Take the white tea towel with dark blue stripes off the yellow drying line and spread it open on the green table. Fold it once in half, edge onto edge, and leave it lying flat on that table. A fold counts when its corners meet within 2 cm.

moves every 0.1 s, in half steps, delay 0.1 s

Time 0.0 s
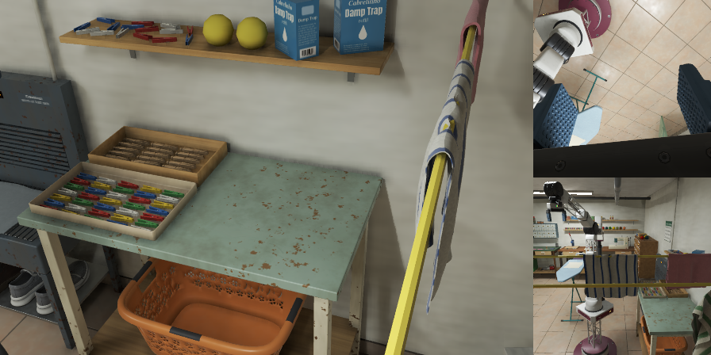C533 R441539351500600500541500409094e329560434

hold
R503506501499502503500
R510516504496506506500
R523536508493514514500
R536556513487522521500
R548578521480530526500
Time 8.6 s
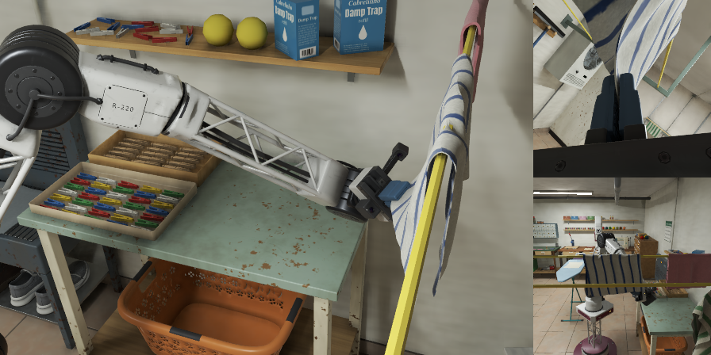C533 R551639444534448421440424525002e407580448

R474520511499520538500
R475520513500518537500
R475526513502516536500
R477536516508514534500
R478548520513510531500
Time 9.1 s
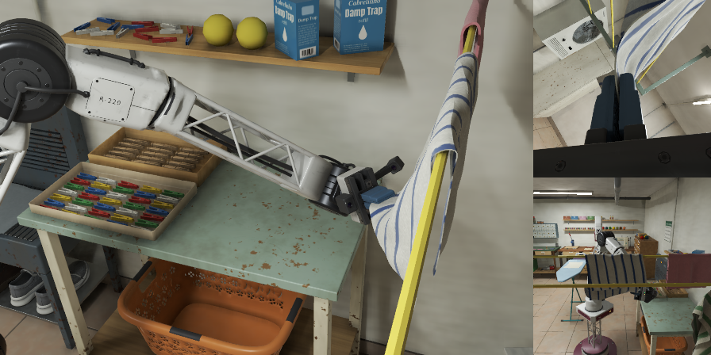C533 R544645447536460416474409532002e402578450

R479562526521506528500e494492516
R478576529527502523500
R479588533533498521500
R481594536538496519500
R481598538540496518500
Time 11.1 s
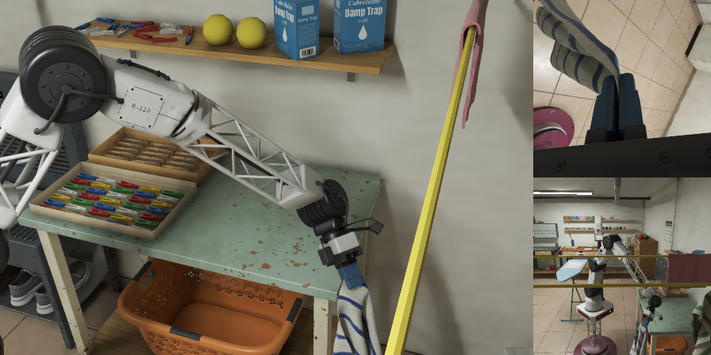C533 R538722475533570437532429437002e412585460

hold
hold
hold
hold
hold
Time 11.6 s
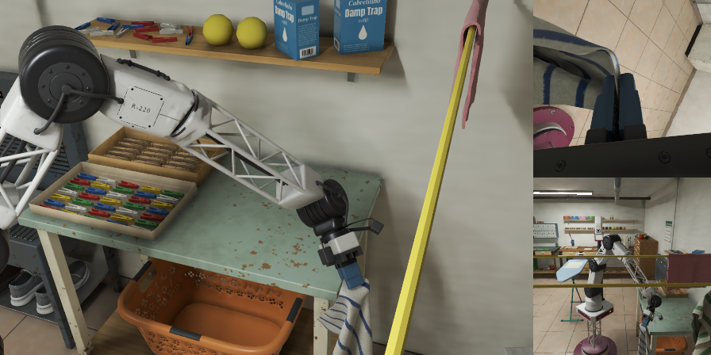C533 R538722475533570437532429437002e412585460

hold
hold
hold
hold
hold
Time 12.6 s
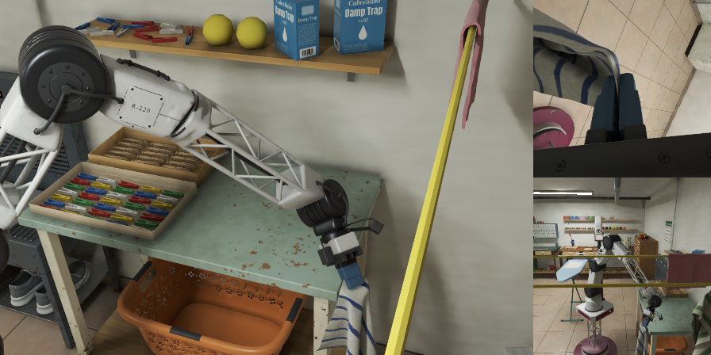C533 R538722475533570437532429437002e412585460

hold
hold
hold
hold
hold
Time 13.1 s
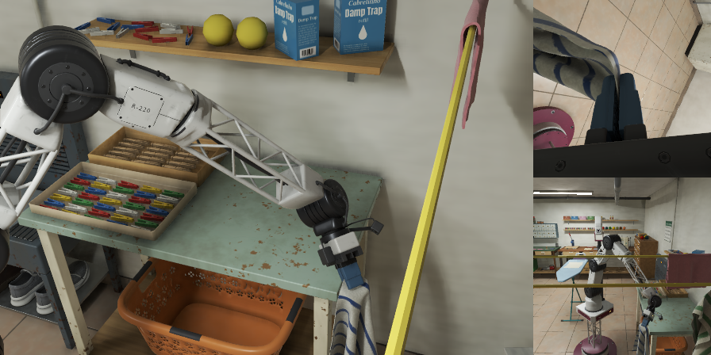C533 R538722475533570437532429437002e412585460

hold
hold
hold
hold
hold
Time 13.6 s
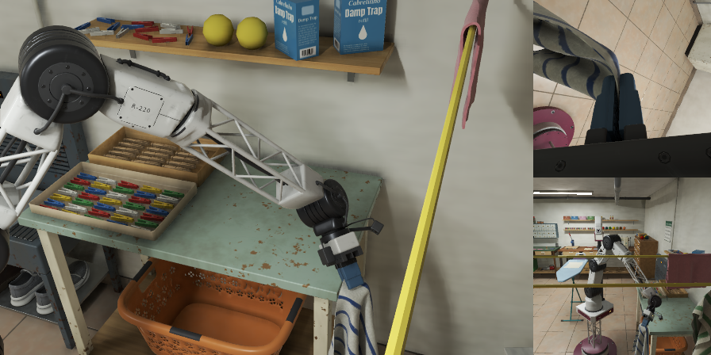C533 R538722475533570437532429437002e412585460

hold
hold
hold
hold
hold
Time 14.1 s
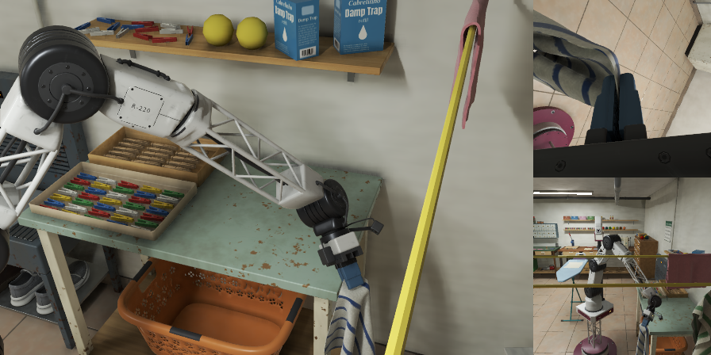C533 R538722475533570437532429437002e412585460

hold
hold
hold
hold
hold
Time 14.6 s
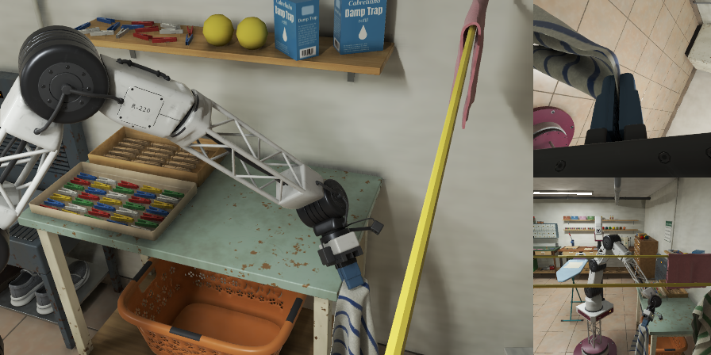C533 R538722475533570437532429437002e412585460

hold
hold
hold
hold
hold
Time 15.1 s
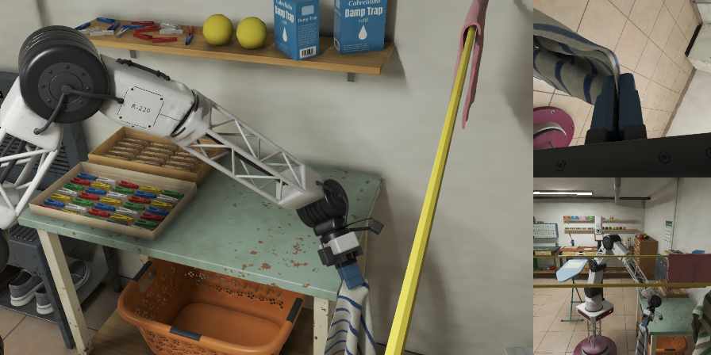C533 R538722475533570437532429437002e412585460

hold
hold
hold
hold
hold
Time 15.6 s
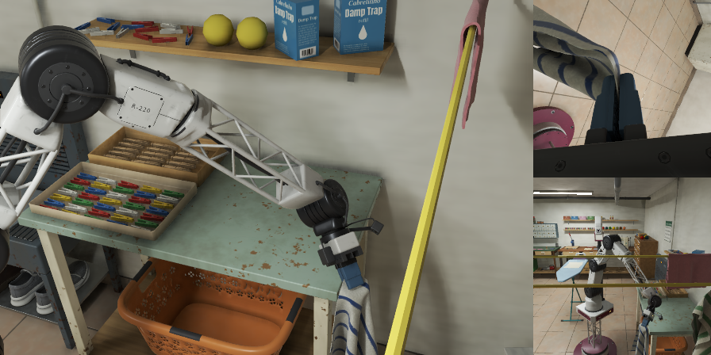C533 R538722475533570437532429437002e412585460

hold
hold
hold
hold
hold
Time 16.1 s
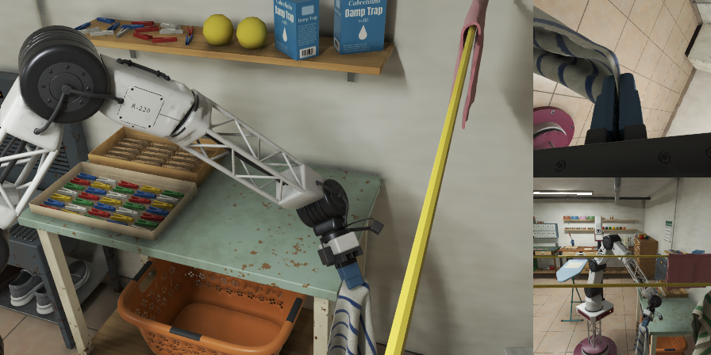C533 R538722475533570437532429437002e412585460

hold
hold
hold
hold
hold
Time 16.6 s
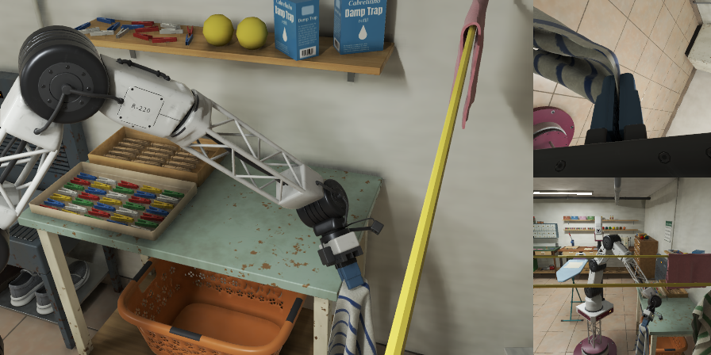C533 R538722475533570437532429437002e412585460

hold
hold
hold
hold
hold
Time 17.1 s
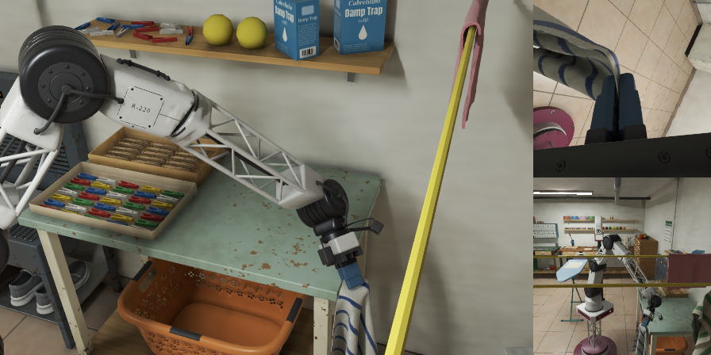C533 R538722475533570437532429437002e412585460

hold
hold
hold
hold
hold
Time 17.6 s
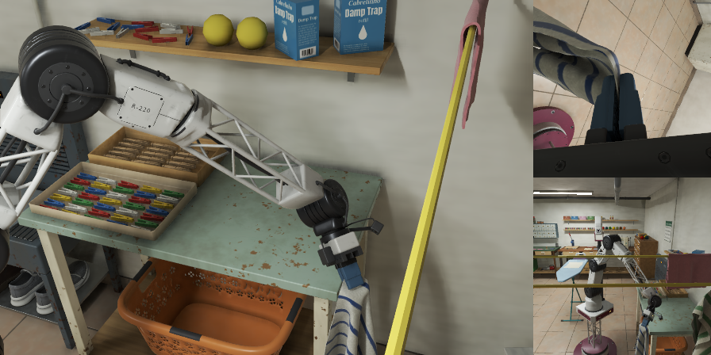C533 R538722475533570437532429437002e412585460

R498506505501502502500
R495514513
R490528524503502501500
R485538532504502500500
R483544537505504502500
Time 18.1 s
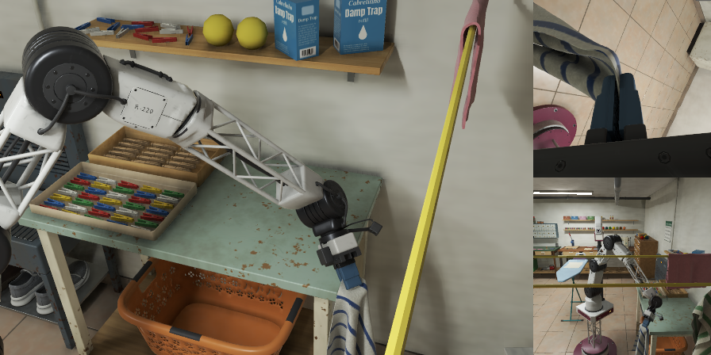C533 R537726478531571437531430436002e414587463

R482546540503504503500
R481546543503504503500
R480542545505504502500
R477532553508502503500
R473522559508502503500
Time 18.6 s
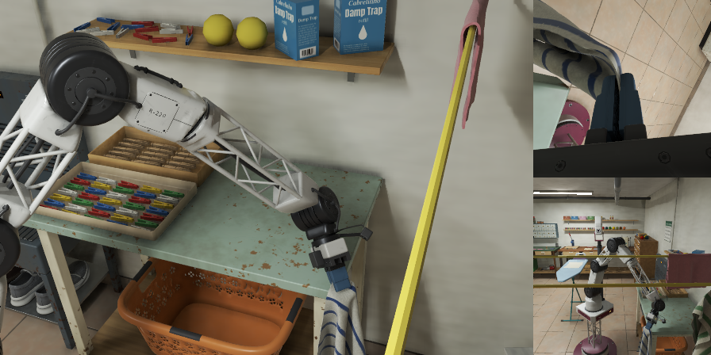C533 R532738490528574439530433432002e418591470

R468512568509502505500
R467508575510500504500
R467506575510500504500
R467506575510500504500
R467504577510498504500
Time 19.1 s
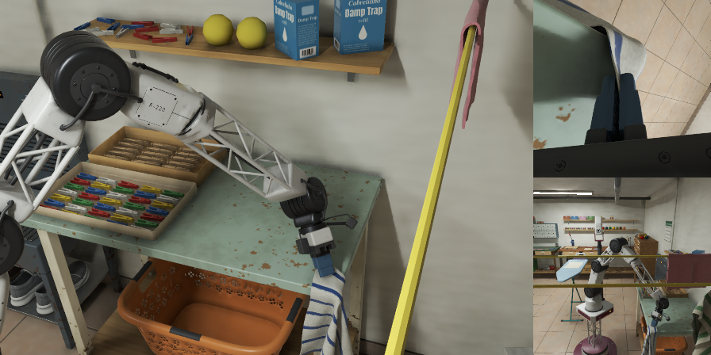C533 R523741508524580445532440427002e415592478

R467504577510498504500
R465504576509498505500
R467502575509498505500
R465502576509498505500e488496529
R464502574510498504500
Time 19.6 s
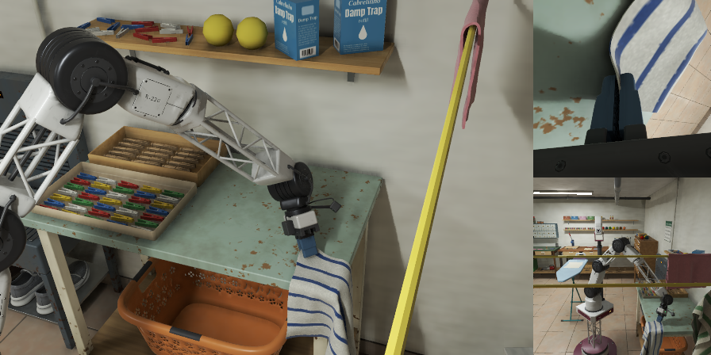C533 R515741529522585452536447423002e411592485

R464504574509496505500
R464502574509496505500
R459502572508496503500
R455502569508496503500
R453502568506496504500
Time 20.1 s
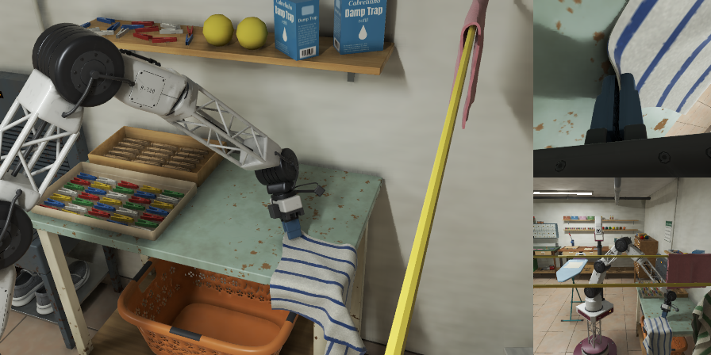C533 R504742548521589459540454421002e407592492

R450502567507496506500
R449502565508494503500
R450504567508494503500
R450504567506494504500
R450502567507496506500
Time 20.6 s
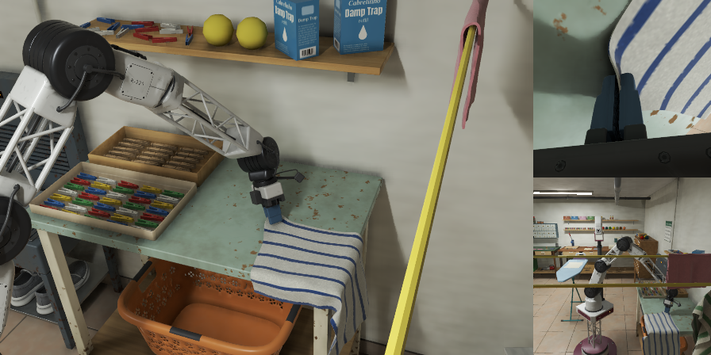C533 R491742566520591465545459420002e401593499

R450502567509496505500
R452504566509496505500
R453504568508496503500
R453504568506496504500
R451502569507496506500
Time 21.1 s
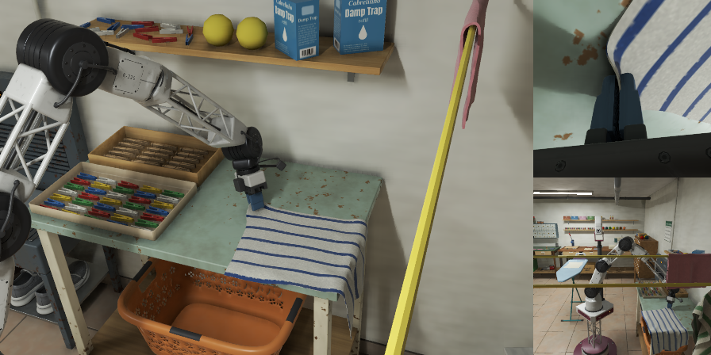C533 R478742584518594471549466420002e395594505

R453502568509498505500
R453502568509500505500
R453502568509500505500
R453502568508498503500
R455502567506498504500
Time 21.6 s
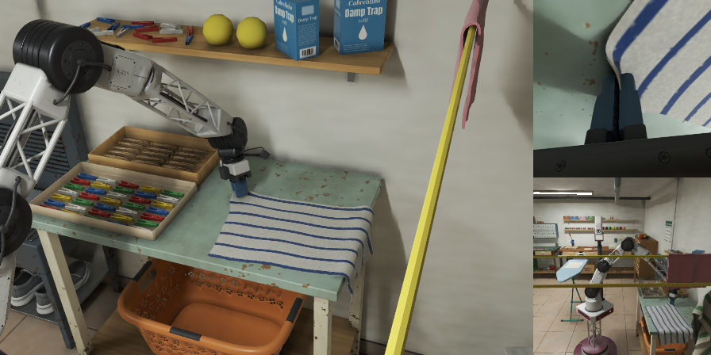C533 R466743601515596477552473419002e391596512

R458504565507500506500
R466502564507500506500
R473500564508502503500
R477502560506504504500
R481502558506502504500
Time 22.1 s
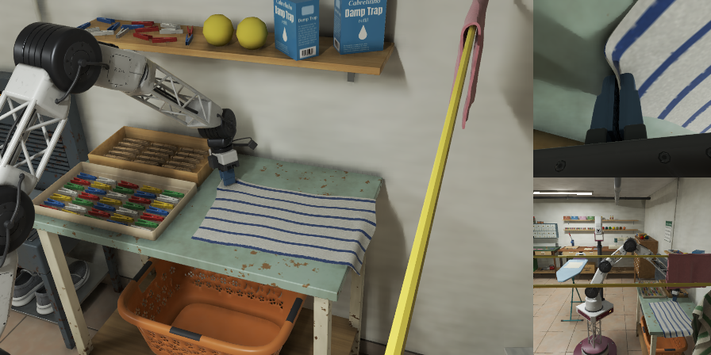C533 R456743619511598482552479417002e388600520

R485502552505502502500
R490502539505502502500
R495502524
R499500513
hold
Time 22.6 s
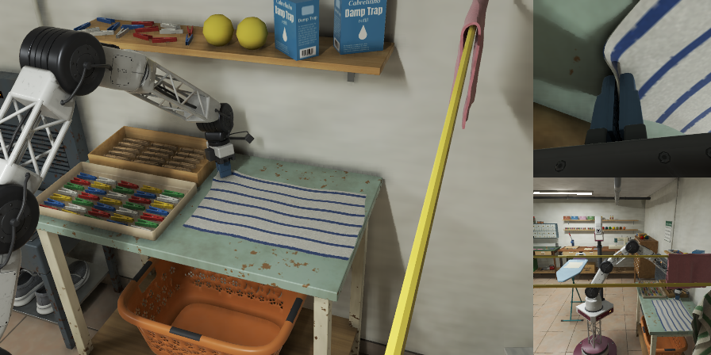C533 R453743629509598485551482416002e388603524

R500502500
hold
hold
R500500500500502500524
hold
hold
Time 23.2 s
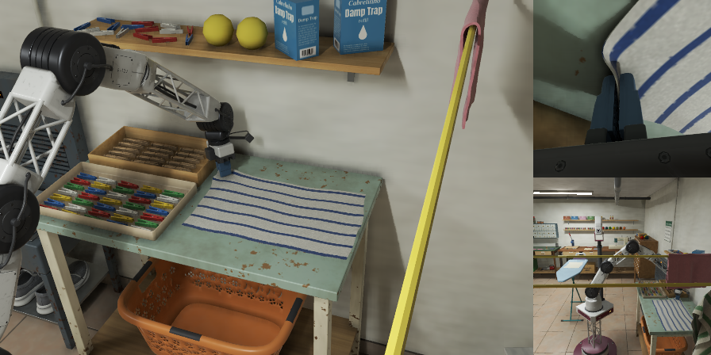C533 R453743629509598485550482415002e388603525

hold
hold
hold
R498494501
R498484501
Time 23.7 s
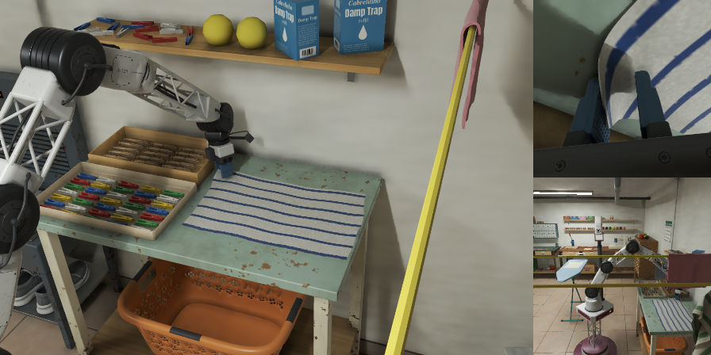C533 R453743629509598485550482415026e388603524

R499468503
R499450503
R508442488503500501503
R526448459506500504500
R545458431509502505506
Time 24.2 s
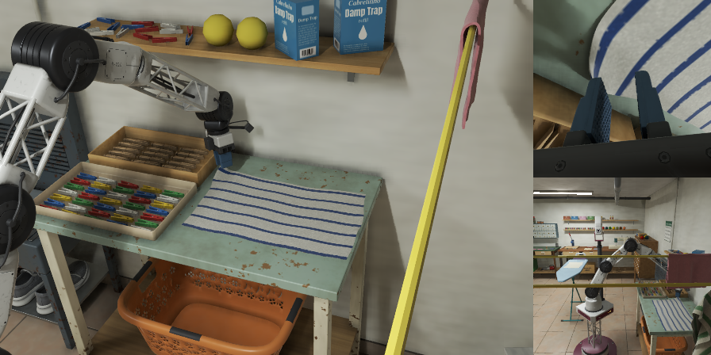C533 R455731626508599487551485415026e387597517

R556466411511504506500
R562474400512504508503
R566478394509504507500
R569486392509502505503
R573496391505502502500e525474442
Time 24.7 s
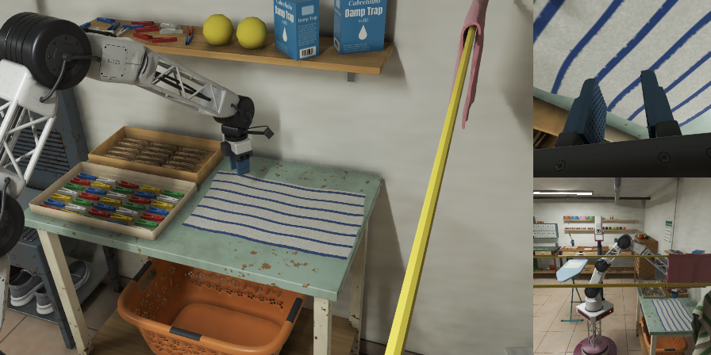C533 R472724600502600497549496413038e391588498

R577502389503502501500
R577506389
R576508387500502500504
R576508387500502500500
R579506388501502502503
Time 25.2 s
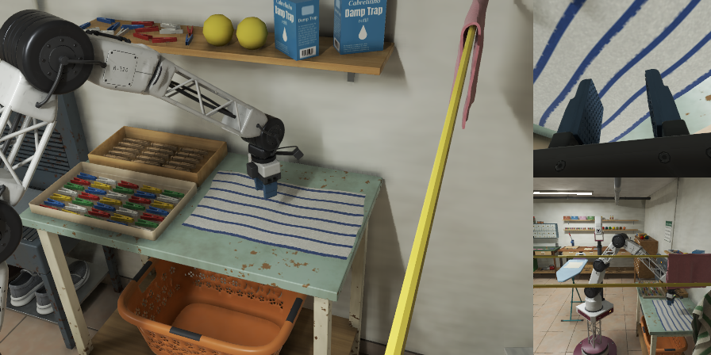C533 R492726570501600499547498412042e398584485

R579508388
R578508387500502500500
R576508387
R575506390500502500504
R573506395
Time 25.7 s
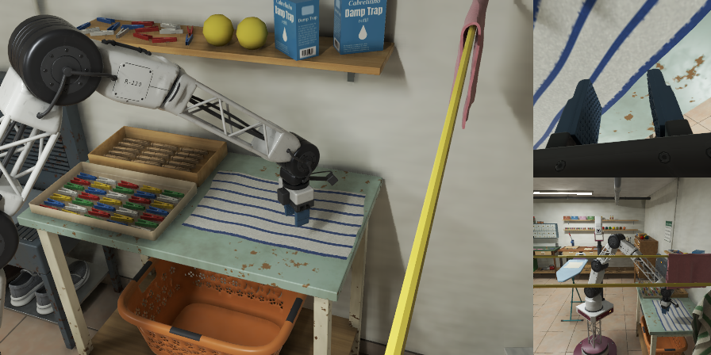C533 R512728540500600500546500411049e406585473

R562506411
R543504438500500500500
R525502466
hold
R501500497
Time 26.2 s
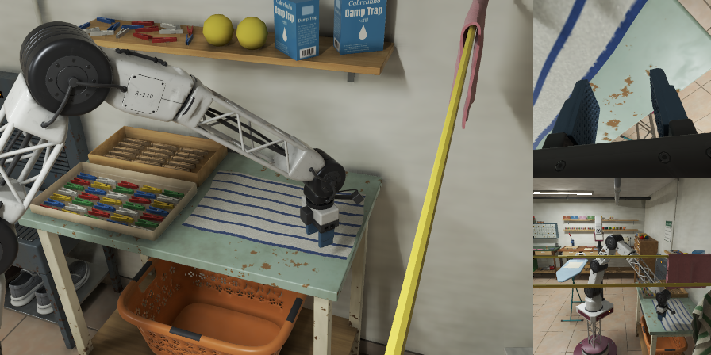C533 R523729526500600500546500411049e411586468

hold
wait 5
R499500503
hold
hold
hold
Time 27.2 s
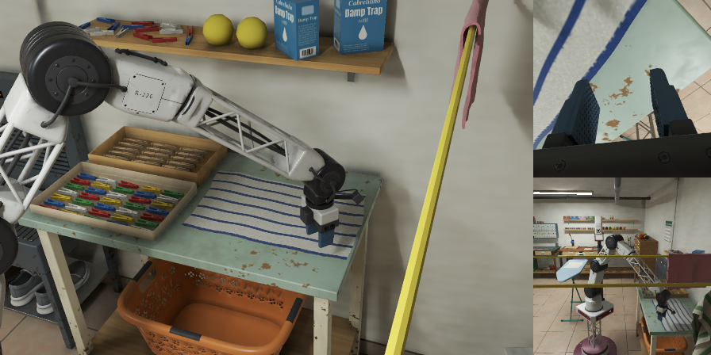C533 R522729526500600500546500411049e411585468

R509506501500502500500
R519512503
R532524504500504500500
R544530507500506500500
R553536508500508500500
R553538508502506499503
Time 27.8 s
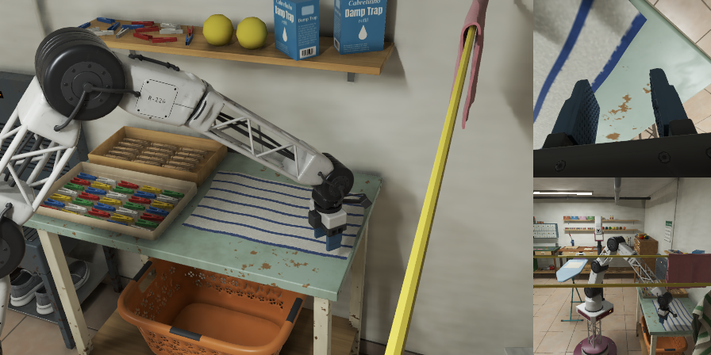C533 R530734527500600500542500409049e420591471

R544538505502504499500
R530536505500504500500
R516534502
R504532500
R500522500
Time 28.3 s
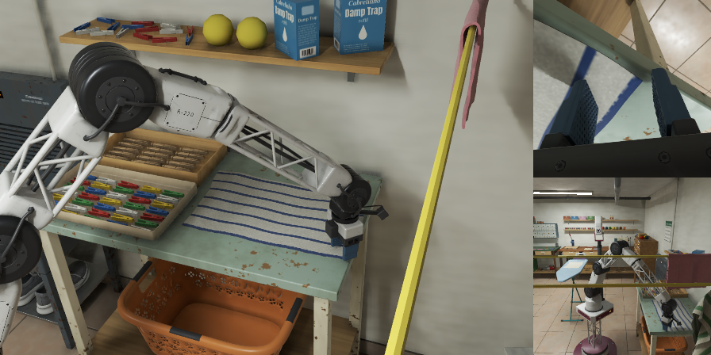C533 R539744529500600500539500408052e428598474

R500516500
hold
hold
R500508500499500498460
R500508500499500498460
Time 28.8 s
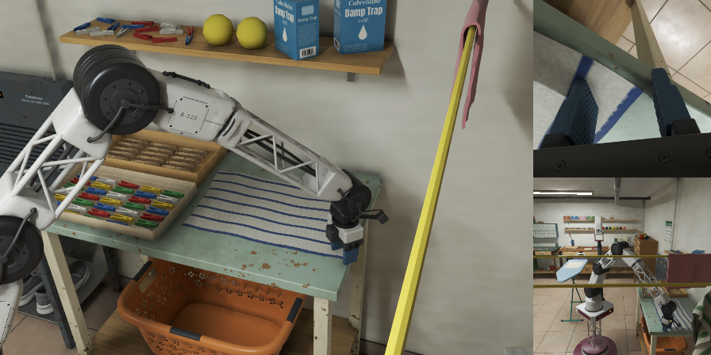C533 R539745529500600501539501408052e428598474

R497508499498500501460
hold
hold
R499508498497500499460
R499508498497500499490
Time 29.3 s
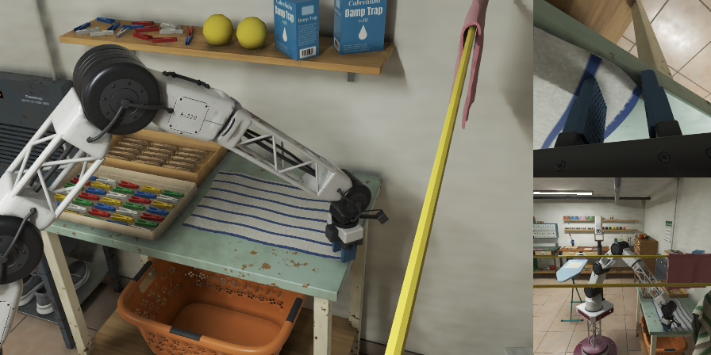C533 R539745529500600501539501408021e428598474

R499510498498500501493
R499510498500500500495
hold
hold
hold
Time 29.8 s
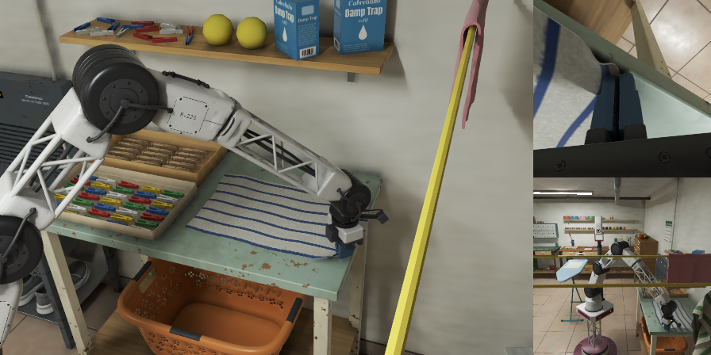C533 R539745529500600500539500408002e428598474

R497506499
R497502499
R499496498
R500490500
R500490500
hold
R500498500
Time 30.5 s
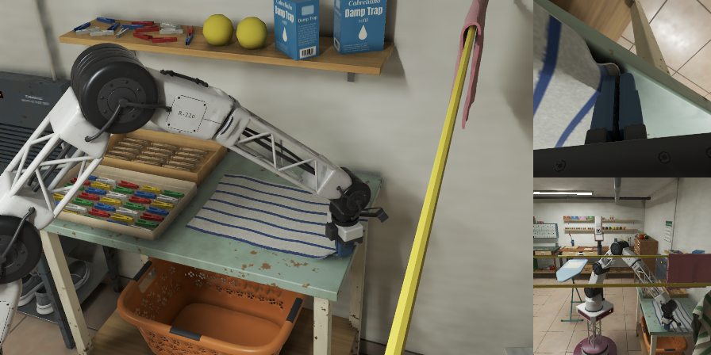C533 R538744529500600500539500408002e428598474

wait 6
R501500497
hold
R500500500
hold
R498498501
R494490501500498500500
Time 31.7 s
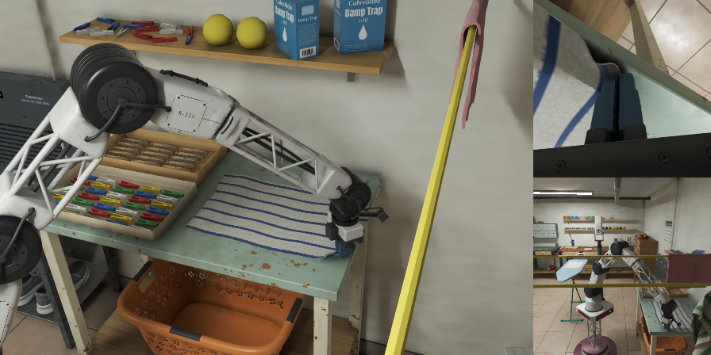C533 R538743528500600500539500408002e428597473

R486480502500496500500
R471460504500492500500
R457444505500488500500
R445438508498484501500
R435442515498480501500
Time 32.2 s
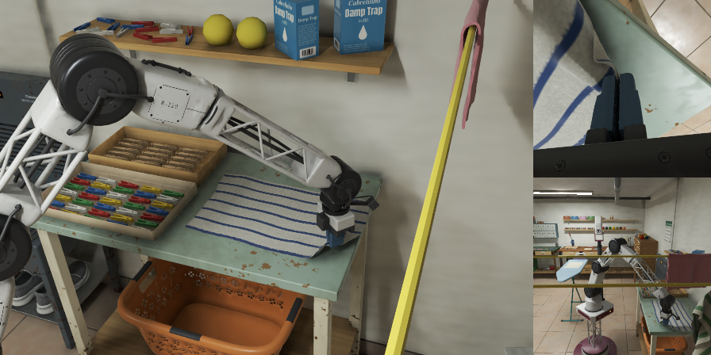C533 R530733530500600500547500412002e417590471

R425448523500476500500
R416458527501472502500
R411464531501468502500
R410466534500466500500
R409472536498466501500
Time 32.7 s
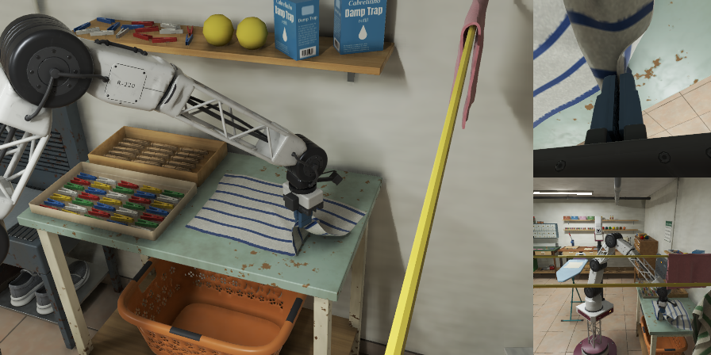C533 R508721537501600500568500427002e399580468

R411478536498466501500
R413484535499464498500
R415486536499464498500
R417490535499464498500
R417492535499462498500
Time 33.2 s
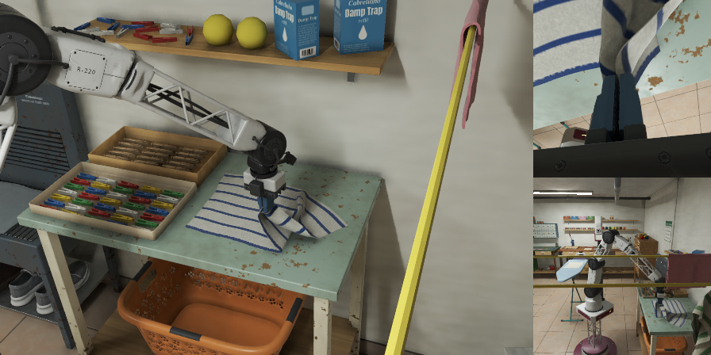C533 R484717546502600499588498453002e385575467

R418496537499462498500e459480500
R419500534498464496500
R423508533498464496500
R425512534499464494500
R430522534499464492500
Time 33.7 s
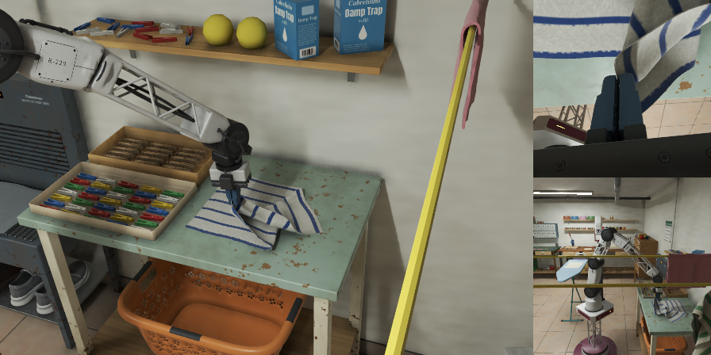C533 R464718556507600500599493485002e374571467

R431528532500466489500
R433532531500466489500
R434534530500466489500
R443538529502470488500
R450542526502474488500
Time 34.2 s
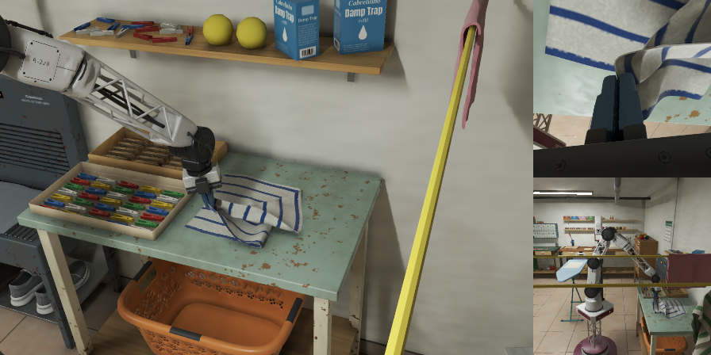C533 R446726564516599503597483515002e368571470

R457548521502478490500
R464550517502480490500
R468550516502482490500
R471548514503486492500
R476536510504490494500
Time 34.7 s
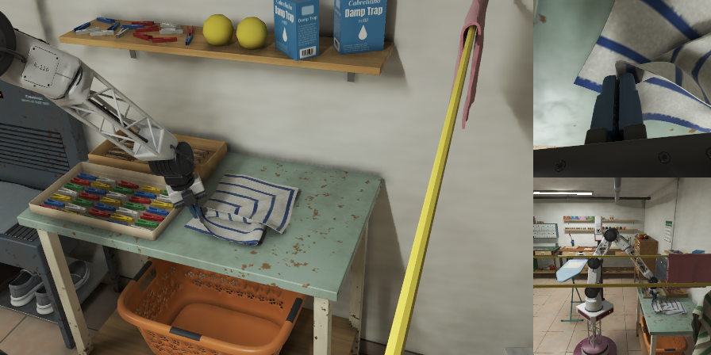C533 R437739569524597508591475531002e368574477

R485524506503492497500
R493510503
hold
hold
hold
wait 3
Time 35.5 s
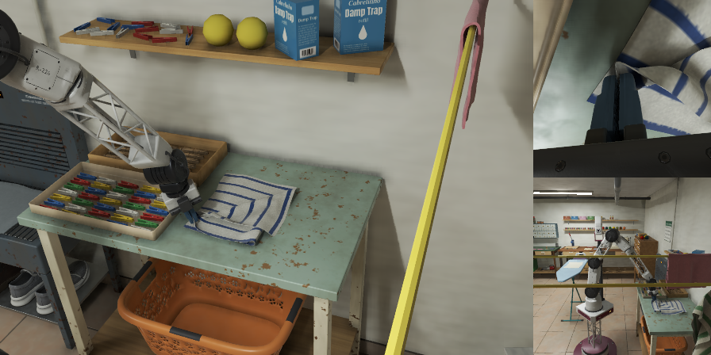C533 R435742569525596510590473534002e368575478

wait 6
R500500500499500498518
hold
hold
hold
hold
R493500499
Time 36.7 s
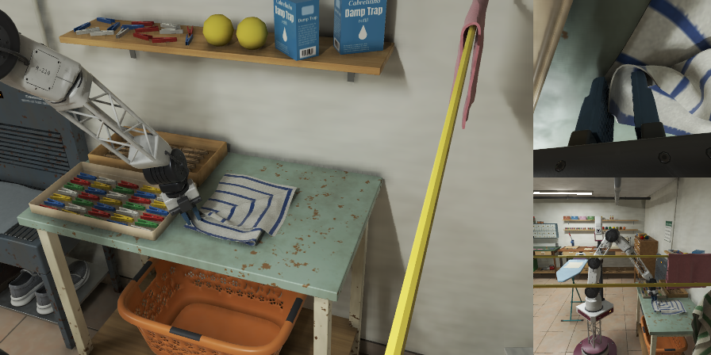C533 R435742569526596510590472534020e367575478

R484502494
R471502488
R463496485
R471474488
R488452492
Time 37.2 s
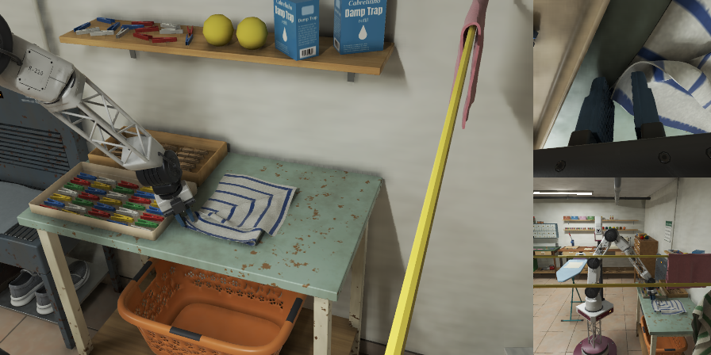C533 R428742567526596510590472534020e363573474

R503440497501506502500
R514446496501514506500
R527462493500526511500
R537480491499538513500
R544490490500544515500
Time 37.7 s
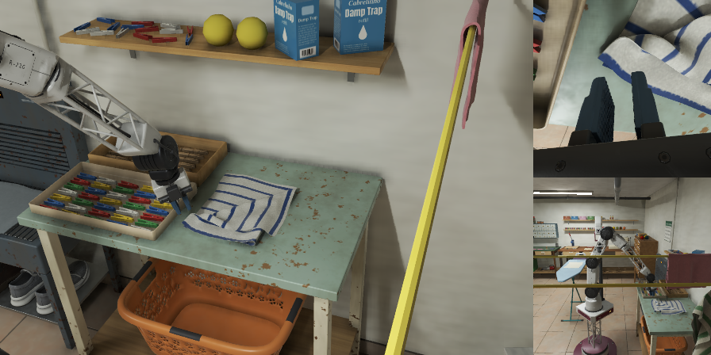C533 R432729565522597507595477521020e362570468

R545494489500544515500
R547494489500544515500
R547494487500546515500
R547494489499546513500
R548498486500546511505
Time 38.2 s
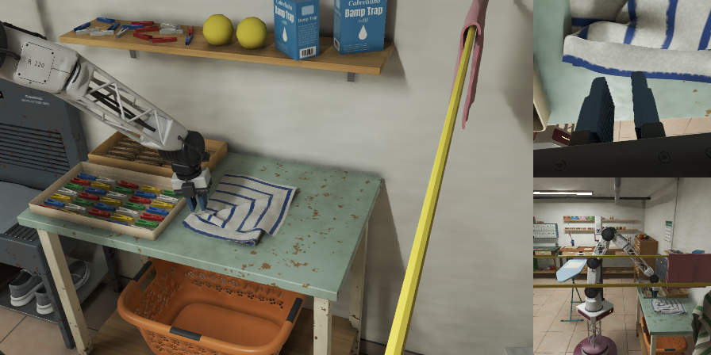C533 R444727562510600500598491480020e369572471

R551498487501546508500
R553500486501546508510
R557504485502546506500
R558506484502546504505
R558506482501548502500
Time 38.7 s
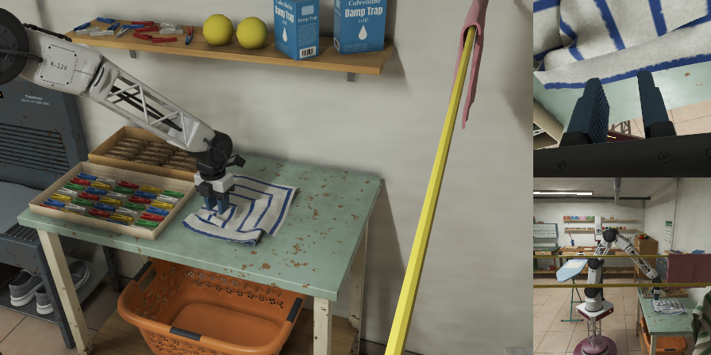C533 R458727558502600499581498441035e378575473

R558506482500548500505
R559506481502548499500
R558508482503546501504
R557508485501546502500
R551506487501542502500
